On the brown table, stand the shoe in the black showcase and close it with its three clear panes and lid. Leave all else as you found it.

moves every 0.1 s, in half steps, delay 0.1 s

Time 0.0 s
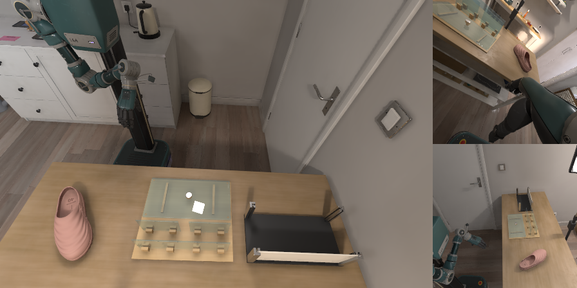C550 R412673428500600500486500401096t515488623i521606624m504606625r487607622l472604602e345660480

hold
B500501500
B501505501
B503511503
B504517504
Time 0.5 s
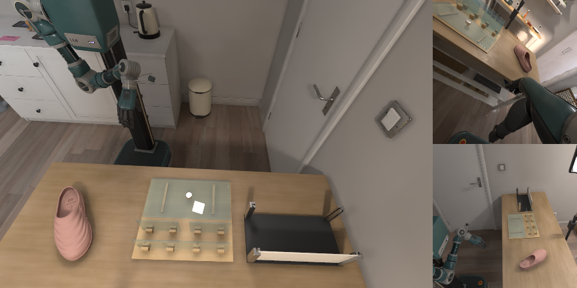C550 R413673428501600500486500401096t515488623i521606624m504606625r487607622l472604602e345660479

B505523505
B506528506
B507532507
B508537508
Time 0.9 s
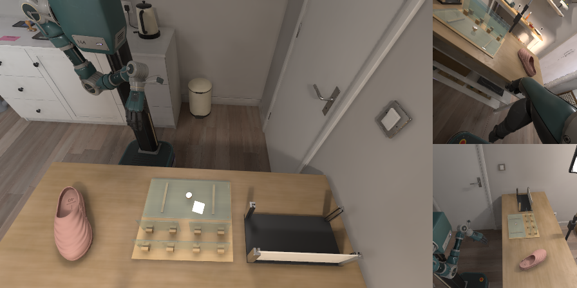C550 R424673425501600500488500401096t515488623i521606624m504606625r487607622l472604602e354660476

B510542509
B511546510
B511550511
B511553512
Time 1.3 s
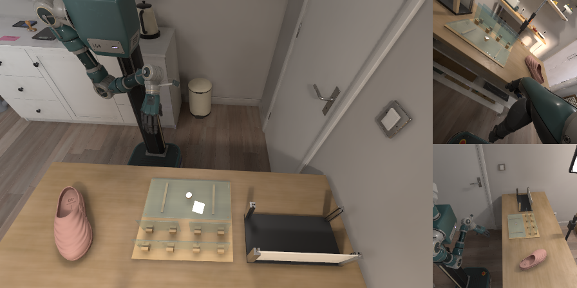C550 R443673420501600500491500400096t515488623i521606624m504606625r487607622l472604602e371660469

B512557513
B513559513
B514562513
B514564514
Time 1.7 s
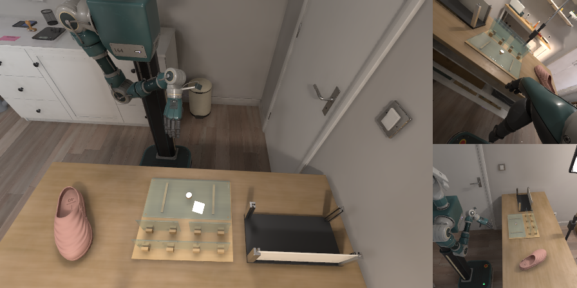C550 R470673415501600500494500400096t515488623i521606624m504606625r487607622l472604602e395660461

B514566515
B514567515
B515567514
B515567515
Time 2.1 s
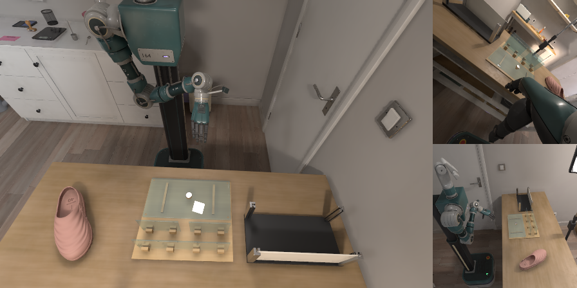C550 R500673409500600500499500400096t515488623i521606624m504606625r487607622l472604602e423660453

B515567515
B514567515
B514566514
B514564514
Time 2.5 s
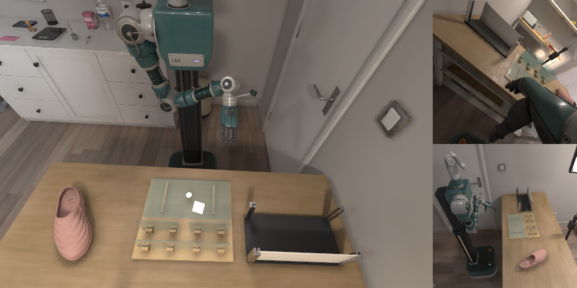C550 R531673405500600500503500400096t515488623i521606624m504606625r487607622l472604602e452660446

B514562514
B513559513
B512556512
B511553511
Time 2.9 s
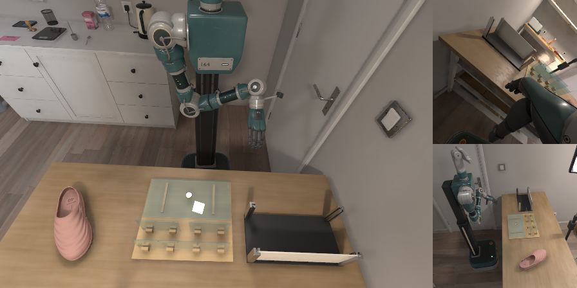C550 R559673403500600500507500400096t515488623i521606624m504606625r487607622l472604602e479660440

B511549511
B510545510
B509541509
B508536508
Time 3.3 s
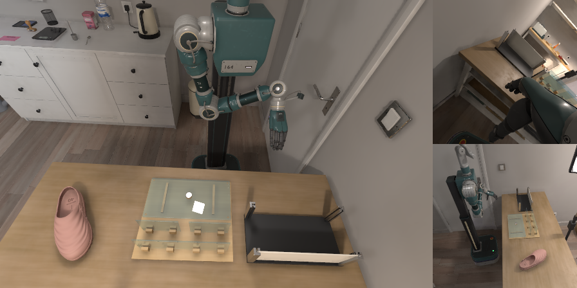C550 R582673402500600500510500401096t515488623i521606624m504606625r487607622l472604602e501660436

B507531507
B506526506
B505521505
B504516504
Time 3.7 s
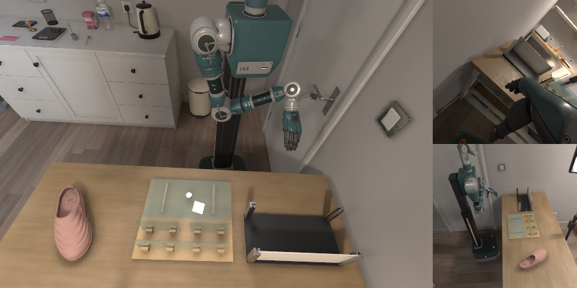C550 R596673402500600500512500401096t515488623i521606624m504606625r487607622l472604602e515660434

B503510502
B501505501
hold
hold
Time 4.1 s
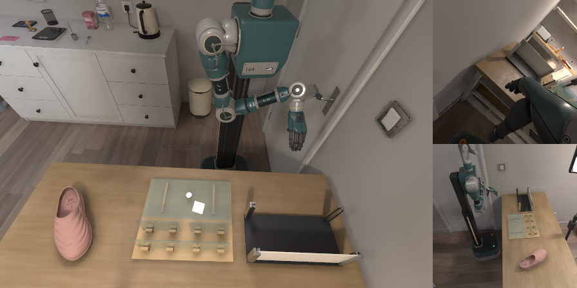C550 R600673402500600500513500401096t515488623i521606624m504606625r487607622l472604602e520660434

hold
hold
hold
R485494486t500504501i500496501m500496500r500496500l500497502e488502476
R466488469500502500500t500510501i500490501m500490500r500490500l500493504e475506448
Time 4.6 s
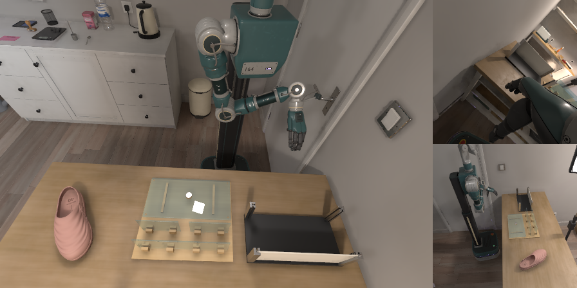C550 R600673402501600500513500401096t515488623i521606624m504606625r487607622l472604602e520660434

R445482451500504500500t500511501i500488501m500488500r500488500l500491504e459504418
R430476437500504500500t500513500i500488500m500488500r500488500l501491504e449500407
R415470421500504500500t500512500i500489500m500488500r500488500l501492503
R406466415500506502500t500512500i500489500m500488500r500488500l500491502
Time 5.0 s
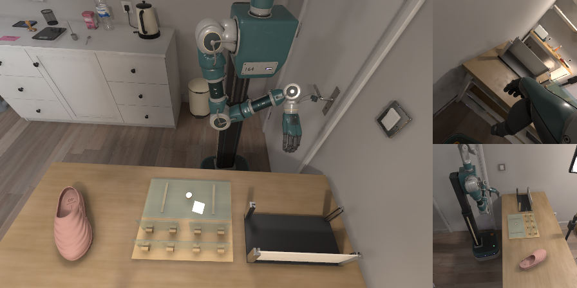C550 R589669392501600499511499401077t515501624i521592626m504593625r488594622l472595607e513661419

R400466414500508502500t500513500i500489500m500488500r500488500l500487501
R398466414500508500500t500512500i500489500m500488500r500488500l500487500e426492462
R392470417500508500500t500510500i500489500m500488500r500489500l500488500e421488465
R389472422500510502500t500507500i500494500m500495500r500495500l500495500e420484473
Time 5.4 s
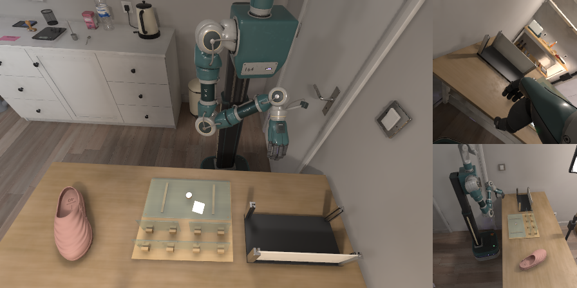C550 R568662374501600500506500400047t515516624i521578626m504578625r488578622l473580609e498660410

R386476428498512502500t500502500i500496500m500496500r500496500l500496500e420482481
R385478433498514502500t500499500m500499500e417480490
R382482437498516502500t500505499i500495499m500497499e415478499
R378484442498518500500t500502500i500499500m500499500e405468500
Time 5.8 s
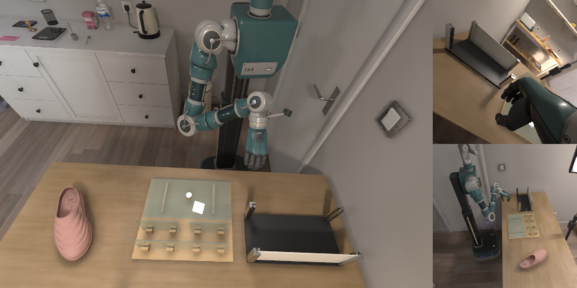C550 R544657357500600500498500400034t515522625i521571626m504571625r488571622l472573609e480657406

R373488447498520500500t500505499i500498499m500498499e400464509
R370490454500522502500t500499500i500502500m500500501e408462520
R369494460500524502500e416462533
R370498464498524500500
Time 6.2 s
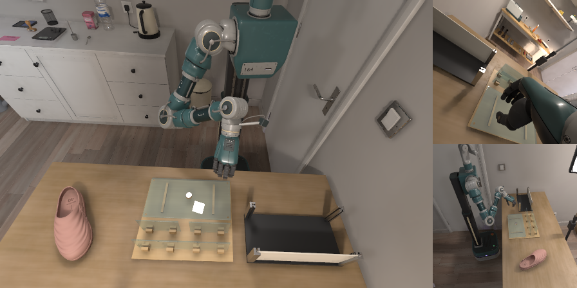C550 R517655345500600500483500401028t515525624i521568625m504569625r488570622l472572609e461650408

R367502470498524500500
R366502475498526502500
R364506479500528502500m500500499
R365508481500528502500
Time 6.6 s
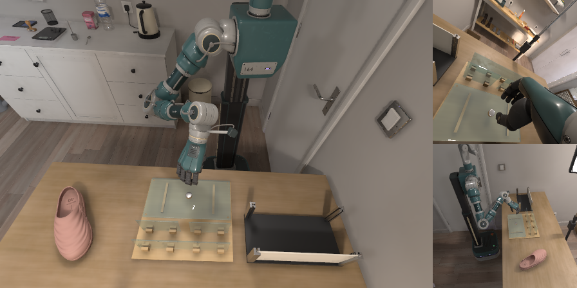C550 R488655338501600500466500406031t515524624i521570625m504570626r488570622l472572609e446642418

R365508483498528502500
R365506483498530502500
R365508483500530502500
R365508481500528502500e492494514
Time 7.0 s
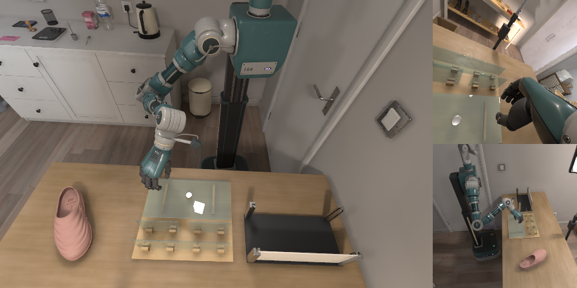C550 R459657334500600500447500415031t515524624i521570625m504570625r488570622l472572609e438636426

R363508481498528502500e495494505
R365510483498528502500e491490495
R365508483500528502500e485484486
R365508483500528502500e486482476
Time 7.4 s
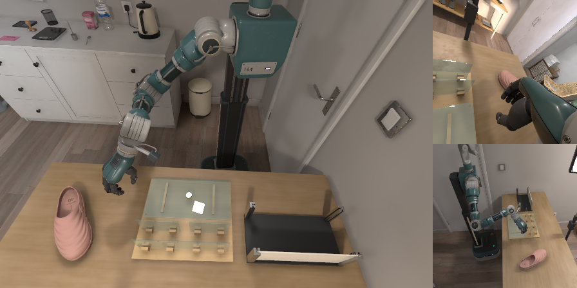C550 R430659329500600500431500428031t515524624i521570625m504570625r488570622l472572609e436634427

R365506483498528502500e486480468
R371508484498528502500e487478462
R386506485498524502500
R405506488500520502500
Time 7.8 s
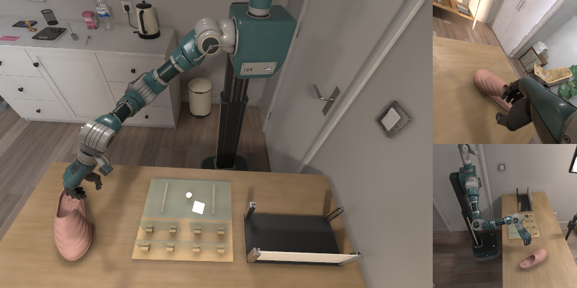C550 R401661325501600500418501443031t515524624i521570625m504570625r488570622l472572609e433630420

R429504490500516502500
R452502494500512502500
R477500498
hold
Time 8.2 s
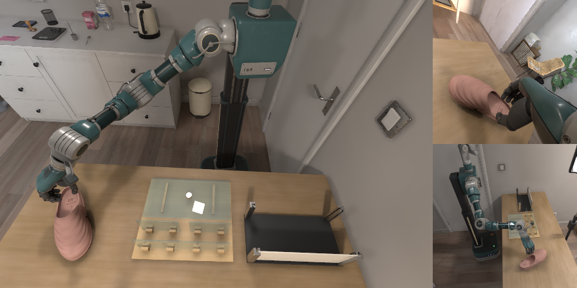C550 R384662322501600501411501454031t515524624i521570625m504570625r488570622l472572609e432626413

hold
hold
hold
hold
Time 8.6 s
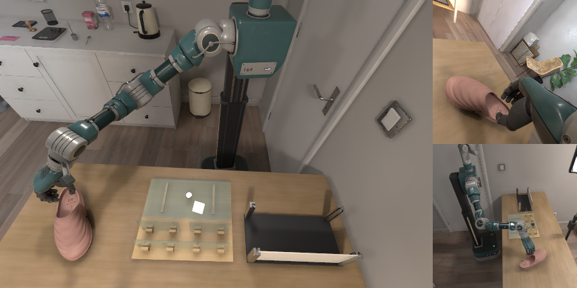C550 R383662322500600501411500454031t515524624i521570625m504570625r488570622l472572609e432626413

hold
hold
R505496503
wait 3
R501514508
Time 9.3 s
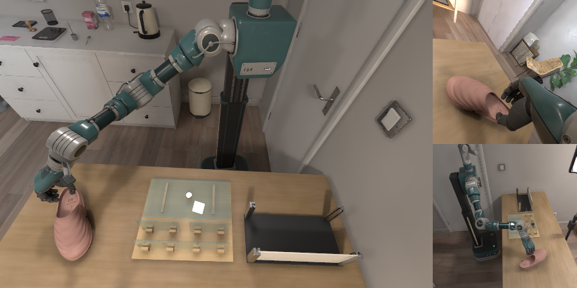C550 R383662322500600500411500454031t515524624i521570625m504570625r488570622l472572609e432626413

R500532512
R501552516498502500500
R499560516
R500564514
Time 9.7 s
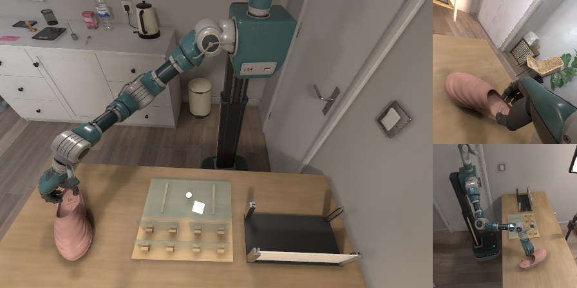C550 R383668324500600500411500455031t515524624i521570625m504570625r488570622l472572609e433628414

R500560510
R503554506
R503548504
R503540504
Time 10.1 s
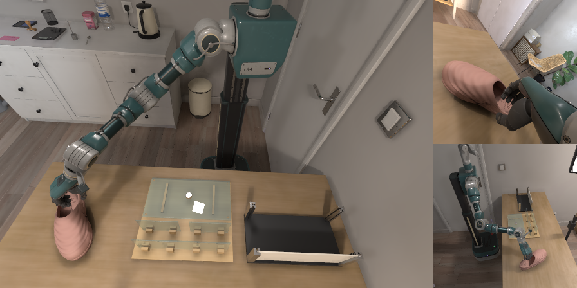C550 R383681326500600500411500455031t515524624i521570625m504570625r488570622l472572609e436632415

R503532504
R502516502
hold
hold
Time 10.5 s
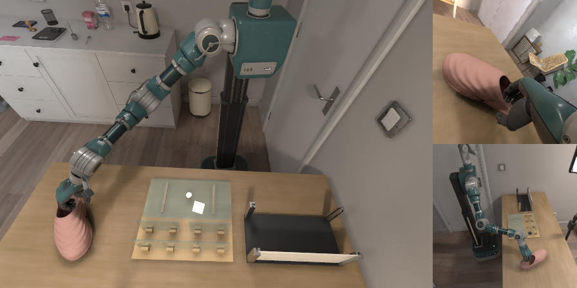C550 R383689326500600500411500455031t515524624i521570625m504570625r488570622l472572609e438634414

R503498504
Rt500502500i500498500m500498500r500497500l500497500
Rt500504500i500496500m500496500r500495500l500495500
Ri500496500r500495500l500495500
Rt500504500i500496500m500496500r500495500l500495500
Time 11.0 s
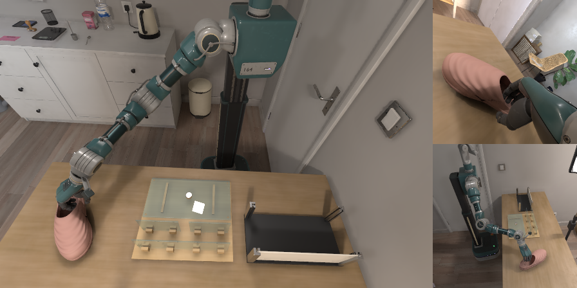C550 R383689326500600500411500455026t515526624i521567625m504567625r488567622l472569609e438634415

Rt500503500i500496500m500496500r500495500l500495500
Rt500503500i500496500m500496500r500495500l500495500
Rt500503500i500496500m500496500r500494500l500495500
Rt500503500i500496500m500496500r500494500l500495500
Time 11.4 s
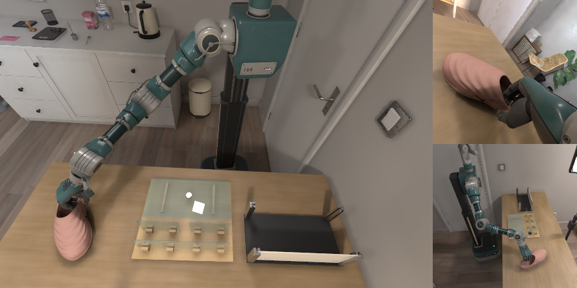C550 R383689326500600500411500455018t515530624i521562625m504562625r488561622l472562609e438634415

Rt500504500i500496500m500496500r500494500l500495500
Rt500504500i500496500m500496500r500500499l500495500
Rt500504500i500495500m500496500r500501499l501495500
Rt500504500i500495500m500496500
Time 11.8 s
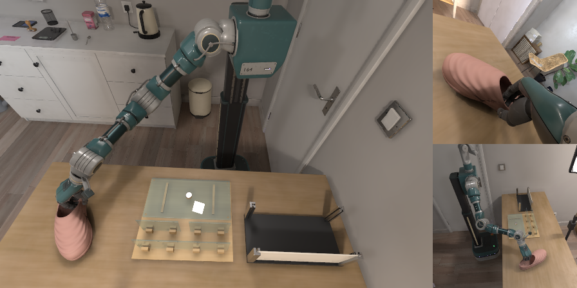C550 R383689326500600500411500455008t515534624i521558625m504557625r487557622l472556609e438634415

Rt500504500i500500499m500501500
Rt499504500i500501500m500502500l500499500
Rt499504500
Rt501512495i499492497m500495498r500499500l500499500
Rt503526487i499484493m500491496r500497499
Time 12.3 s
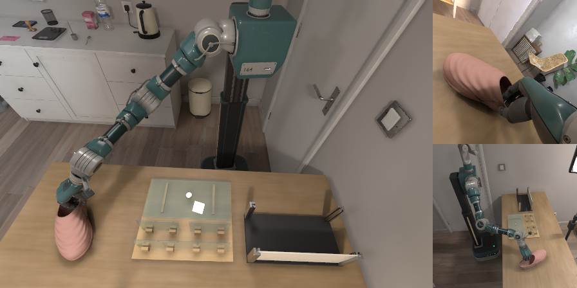C550 R383689326500600500411500455004t515538625i521557626m504558625r487558621l473553609e438634415

R500498502t505535479i499478490m501488495r501495498
hold
Rt505532481
Rt505531482
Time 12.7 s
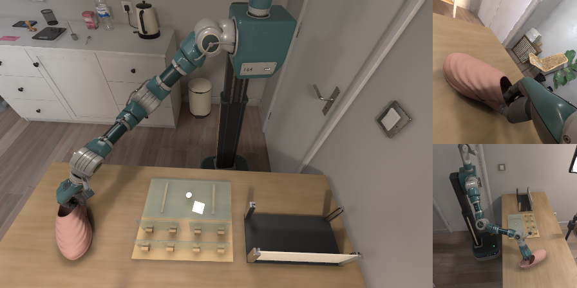C550 R383689326500600500411500455000t515543623i519555625m505556625r488556621l473552609e438634415

Rm500489494
Ri500478489
hold
hold
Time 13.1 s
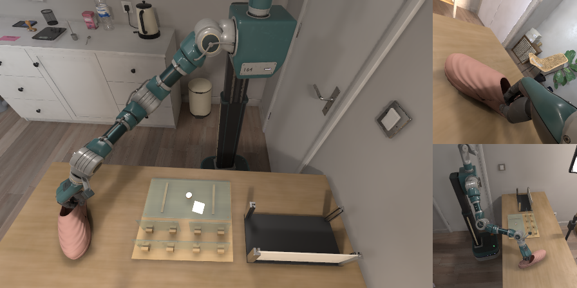C550 R383689326500600500411500455000t515543622i520555625m505555625r488555620l473552609e438634415

hold
R501496504
hold
hold
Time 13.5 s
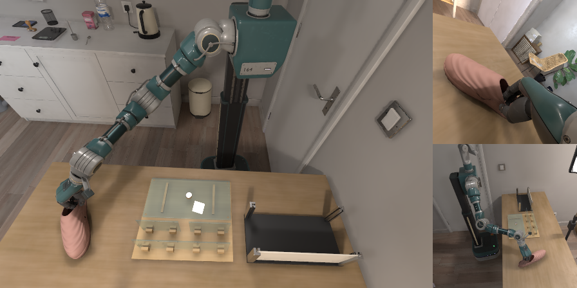C550 R383689326500600500411500455000t516543622i523555625m505555624r488554620l473552609e438634415

hold
R502476502t503529484r500499500
R506454501
R520432501e484482511
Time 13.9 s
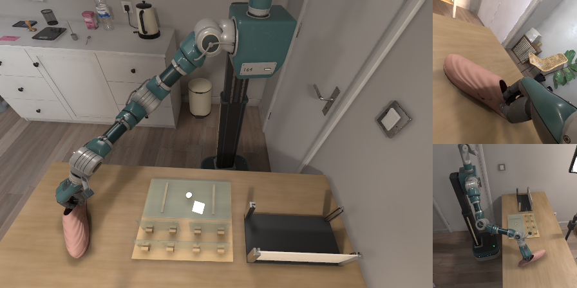C550 R383687326500600500411500455000t516544622i523555625m505555624r488554620l473552609e438634415

R540422499
R568418496
R588422493
R596424493
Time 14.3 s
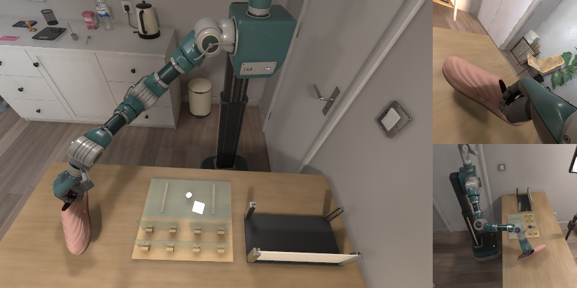C550 R390673325500600500411500455000t516544622i523555625m505555624r488554620l473552609e436632418

R596426493
R596426493
R598426493t503528485i497478489m500489495r500498499e501494471
R602430492500496500500
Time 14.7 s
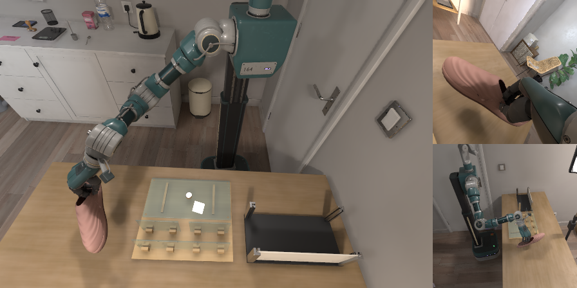C550 R410657324500600500411499455000t516544622i523555625m505555624r488554620l473552609e437633416

R606436492500492500500
R612452493500486498500
R620468491498480498500
R624484491498474498500t502527485i499476488
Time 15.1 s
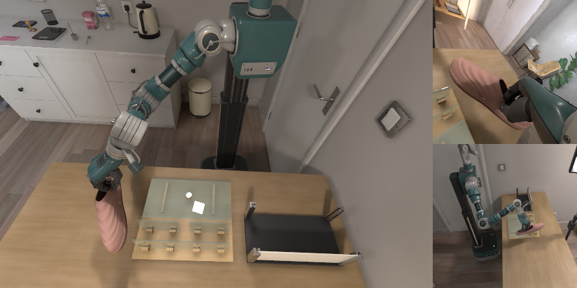C550 R432645322499600500413499450000t516544622i520556625m505554624r488553619l473552609e439632409

R626494490498468498500
R627500492498466498500e526514475
R627500492498468498500
R625498493498468500500
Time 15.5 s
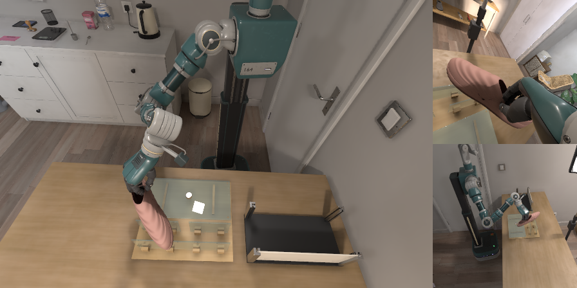C550 R458643320500600498426499433000t516544622i522556625m505554624r488553620l473552609e444636403

R624498491498468500500
R624498491498466498500
R625498493498466498500
R625500493498468498500t501526486r500498499
